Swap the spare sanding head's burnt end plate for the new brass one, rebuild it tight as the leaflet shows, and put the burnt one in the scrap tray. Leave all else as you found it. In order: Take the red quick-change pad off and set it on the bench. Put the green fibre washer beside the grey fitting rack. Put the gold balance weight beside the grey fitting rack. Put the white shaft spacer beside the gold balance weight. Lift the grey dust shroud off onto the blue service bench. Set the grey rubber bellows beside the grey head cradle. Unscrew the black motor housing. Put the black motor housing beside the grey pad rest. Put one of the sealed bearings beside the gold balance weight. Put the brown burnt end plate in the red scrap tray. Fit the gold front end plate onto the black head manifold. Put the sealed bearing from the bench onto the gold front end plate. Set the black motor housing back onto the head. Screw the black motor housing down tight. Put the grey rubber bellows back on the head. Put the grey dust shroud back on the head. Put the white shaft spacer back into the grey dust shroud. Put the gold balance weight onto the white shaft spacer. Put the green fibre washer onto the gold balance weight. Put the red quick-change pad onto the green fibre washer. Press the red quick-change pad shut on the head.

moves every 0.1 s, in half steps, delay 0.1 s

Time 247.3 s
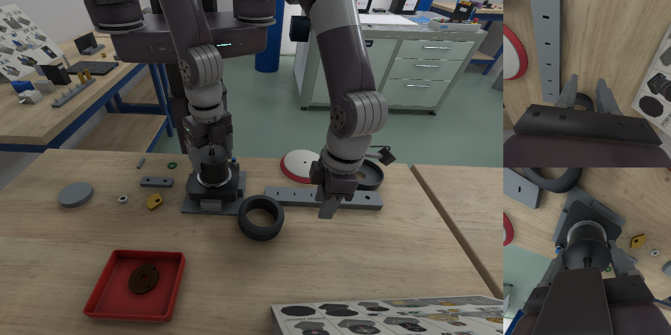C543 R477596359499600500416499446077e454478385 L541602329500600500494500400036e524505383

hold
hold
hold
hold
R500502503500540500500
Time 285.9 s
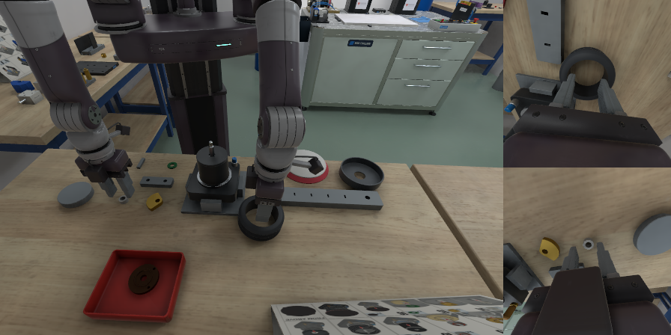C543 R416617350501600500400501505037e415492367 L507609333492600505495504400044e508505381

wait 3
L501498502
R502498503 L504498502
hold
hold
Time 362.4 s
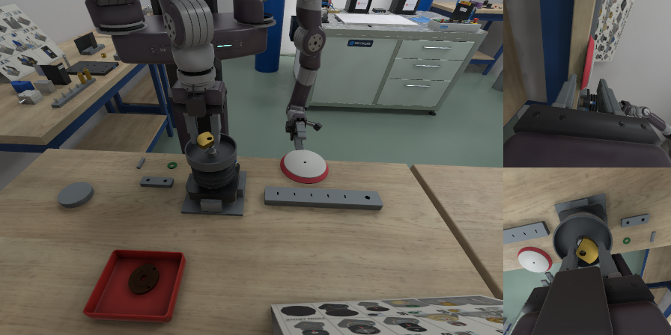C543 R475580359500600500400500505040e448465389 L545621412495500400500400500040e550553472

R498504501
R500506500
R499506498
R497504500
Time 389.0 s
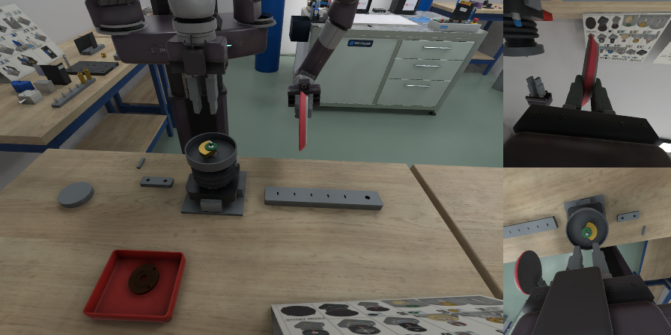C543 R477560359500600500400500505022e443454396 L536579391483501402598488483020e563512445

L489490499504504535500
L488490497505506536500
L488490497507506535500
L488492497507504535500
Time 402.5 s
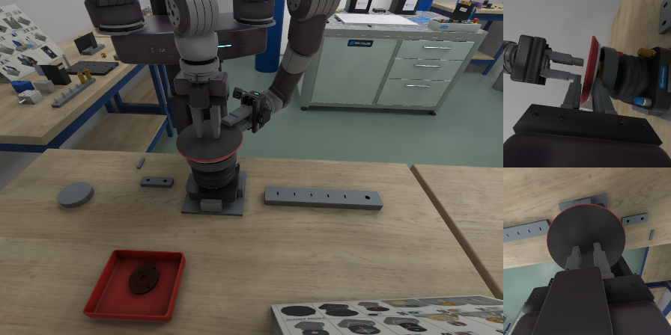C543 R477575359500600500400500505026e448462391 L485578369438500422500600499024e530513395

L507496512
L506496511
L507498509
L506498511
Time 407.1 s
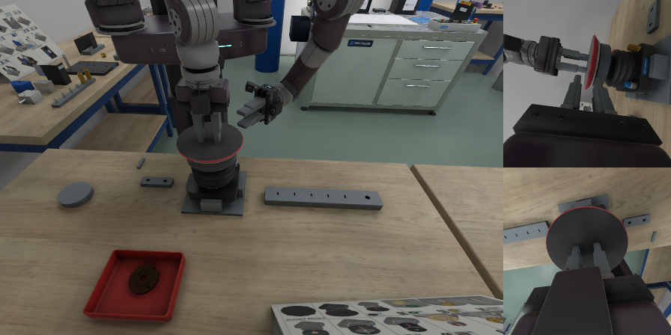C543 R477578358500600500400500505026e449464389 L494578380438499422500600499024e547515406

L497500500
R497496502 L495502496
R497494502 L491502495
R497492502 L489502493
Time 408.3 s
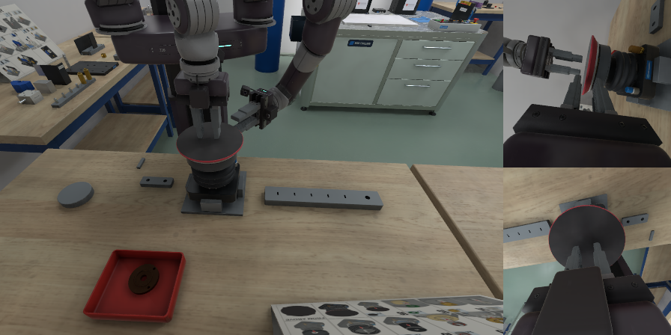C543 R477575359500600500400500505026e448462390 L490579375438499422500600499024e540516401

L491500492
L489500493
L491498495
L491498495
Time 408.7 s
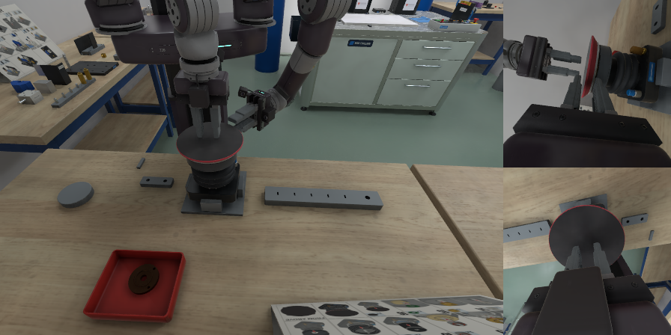C543 R477574358500600500400500505026e448462391 L488579373438499422500600499024e537515399

L492498496
hold
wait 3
L498498501
hold
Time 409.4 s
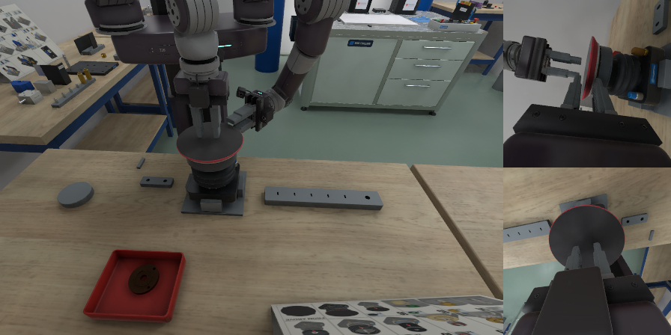C543 R477574358500600500400500505026e448462391 L487579373438499422500600499024e535515398

L499496498
hold
L498494501
hold
L498496501
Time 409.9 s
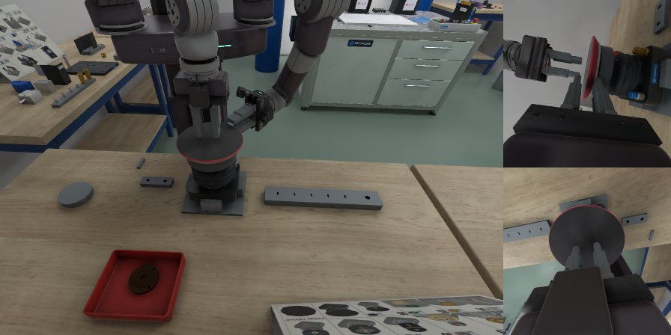C543 R477574358500600500400500505026e448462391 L488578372438500422500600499024e535514398

hold
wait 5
L500496503
hold
hold
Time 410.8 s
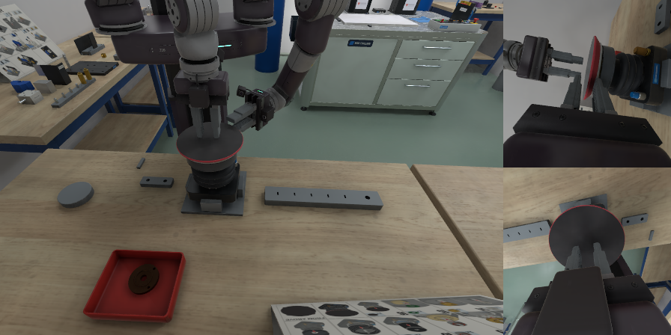C543 R477574358500600500400500505026e448462391 L488578372438499422500600499024e535514398

L497496502
hold
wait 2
L501498502
hold
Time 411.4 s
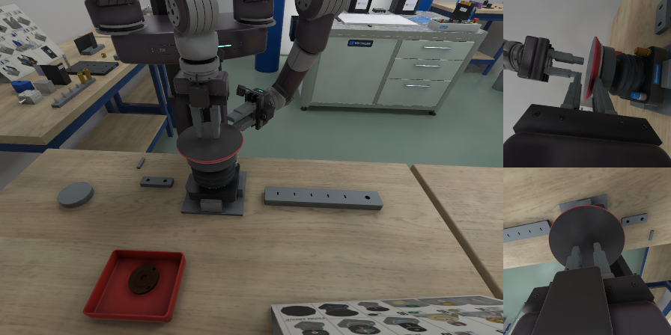C543 R477574358500600500400500505026e448462391 L488577372438500422500600499024e535514398

L498496501
hold
L497498502
hold
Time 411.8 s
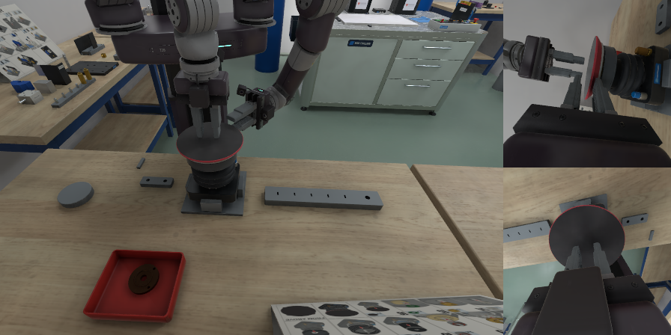C543 R477574358500600500400500505026e448462391 L488577372438500422500600499024e535513398

hold
hold
L498496501
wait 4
L497496502
hold
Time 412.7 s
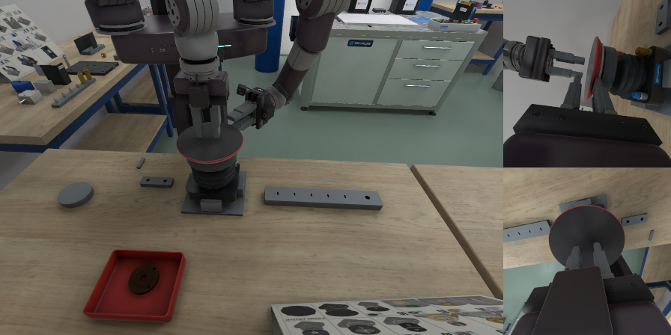C543 R477574358500600500400500505026e448462391 L488577372438499422500600499024e535513398

hold
hold
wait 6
R500482503500500500506 L507500509
R498464504500500500518 L515500519
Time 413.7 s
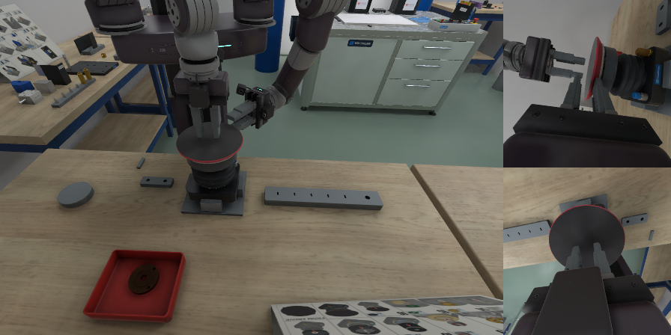C543 R477574358500600500400500505026e448462391 L488577372438500422500600500025e535513398

R490450510 L521500530
R477446516500500500508 L525500532500500500514
R456458522 L529498531
R438476525500502500508 L534496527500500500513
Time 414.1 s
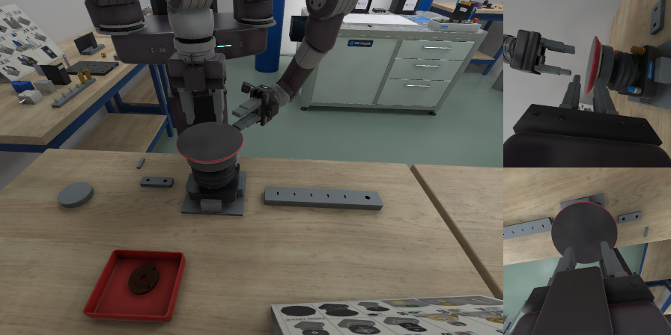C543 R475565360500600500400500505052e444456395 L492577377438500421500600500038e543514403

R431484526 L535492526
R430484527501500502509 L537488525500498500506
R431486529 L537486522500496500500
R431490531501500502504 L539486518500492500507
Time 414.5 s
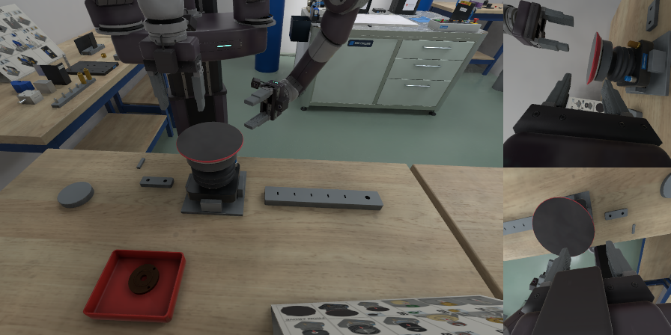C543 R462561365501600500400501505069e435449400 L500576383439499421500600500057e554512414

R431492531 L541486516500490500500
R428492531501500502504 L542486515500490500506
R428496531e466480521 L542486515500490500500
R429498533500500503504 L541488514500492500507
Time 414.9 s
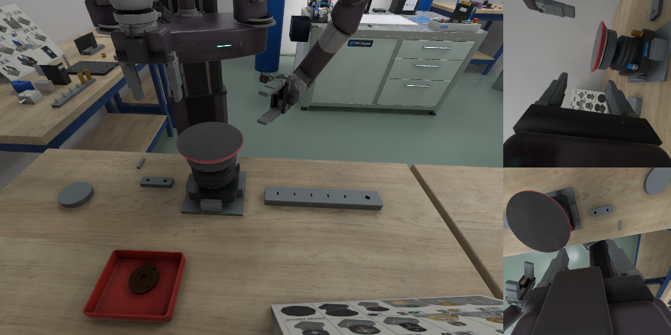C543 R448559371501600500400501505077e426445406 L509573387444500417500600500070e562509424

R432500530 L539488515500492500500
R434500529501500502503 L539486515500490500505
R436498525 L537486515500490500500
R442498523 L535488513499492498503
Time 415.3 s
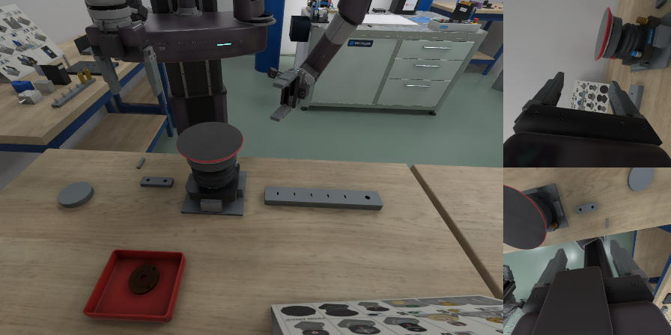C543 R435559376501600500400501505084e420442411 L517571389449500414500600500083e567506433

R454498518 L527490509499494498500
R468498515 L518492504500496500500
R481498508 L508496501
R491500502498500501504
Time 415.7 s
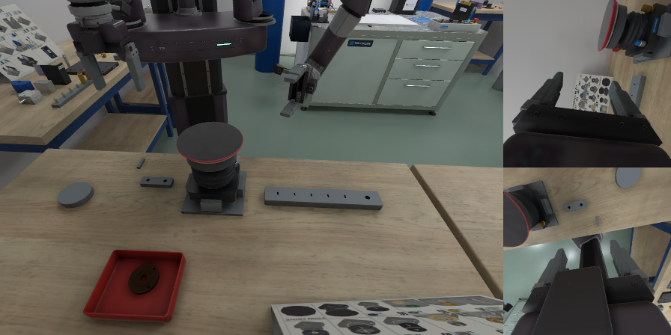C543 R424559381501600500400501505084e416441415 L524569392454500411500600500085e569503439

R497500500
hold
R498498501501500502497
hold
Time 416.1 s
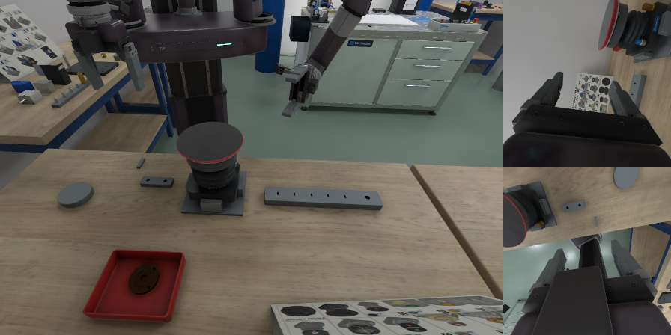C543 R424559381500600499400500505088e416441416 L524569392454500411500600500085e569503439

hold
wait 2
R497500500
R496500498
hold
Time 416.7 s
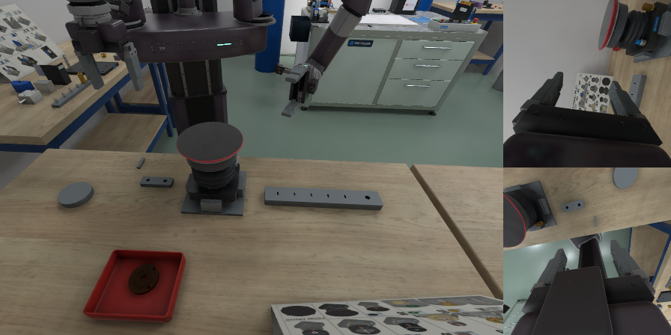C543 R423559381500600500400500505085e416441415 L524569392454500411500600500085e569503439

hold
hold
hold
hold
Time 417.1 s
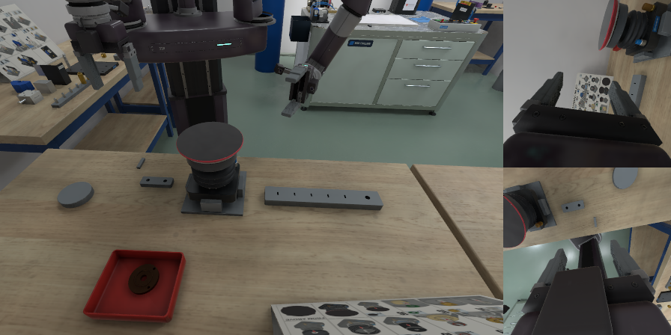C543 R423559381500600500400500505085e416441415 L524569392454500411500600500085e569503439

hold
hold
hold
hold
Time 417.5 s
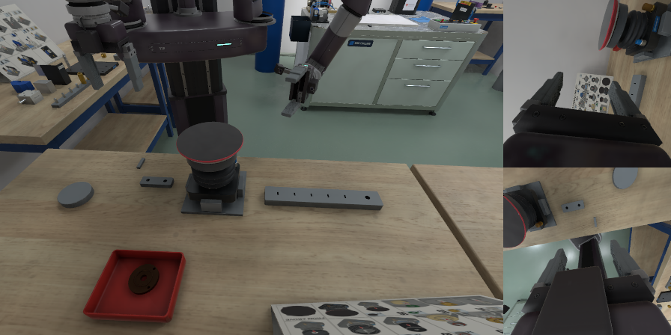C543 R423559381500600500400500505085e416441415 L524569392454500411500600500085e569503439

done
